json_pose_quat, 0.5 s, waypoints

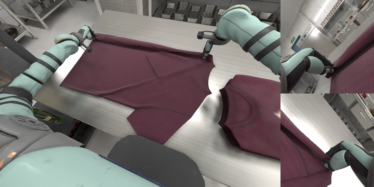R 643 -77 20, -26 0 -96, 96 0 -26, 0, tips 13 36 102, 17 49 105, 4 49 105. L 608 532 29, 55 9 -83, -82 -14 -56, 0, tips 13 -34 106, 18 -44 106, 4 -41 106. Base. Head 22 52. Camera 167 30 454, 39 23 -89, 37 -93 -8
{"right": {"position": [0.643, -0.077, 0.020], "rotation": [0.094, -0.701, -0.701, 0.094], "gripper": 0.000, "thumb": [0.013, 0.036, 0.102], "index": [0.017, 0.049, 0.105], "middle": [0.004, 0.049, 0.105]}, "left": {"position": [0.608, 0.532, 0.029], "rotation": [0.224, -0.731, 0.616, -0.190], "gripper": 0.000, "thumb": [0.013, -0.034, 0.106], "index": [0.018, -0.044, 0.106], "middle": [0.004, -0.041, 0.106]}, "base": [0.000, 0.000, 0.000], "head": [0.384, 0.909]}

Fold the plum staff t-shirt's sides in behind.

{"right": {"position": [0.665, -0.078, 0.028], "rotation": [0.092, -0.701, -0.701, 0.092], "gripper": 0.027, "thumb": [0.012, 0.021, 0.105], "index": [0.018, 0.058, 0.105], "middle": [0.003, 0.059, 0.105]}, "left": {"position": [0.596, 0.537, 0.037], "gripper": 0.016, "thumb": [0.012, -0.026, 0.104], "index": [0.017, -0.054, 0.104], "middle": [0.003, -0.052, 0.105]}, "base": [0.001, 0.000, 0.000]}
